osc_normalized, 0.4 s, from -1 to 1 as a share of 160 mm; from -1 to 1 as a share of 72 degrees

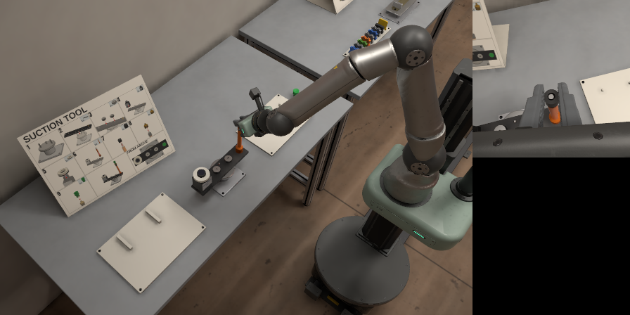R 280 -498 219, -13 -74 -66, -99 17 0, 16. Base. Camera 971 69 1249, -45 -38 -81, -66 75 1

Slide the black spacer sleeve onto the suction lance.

[0.000, 0.000, -0.059, 0.000, 0.000, 0.000, 0.85, 0.000, 0.000, 0.000]
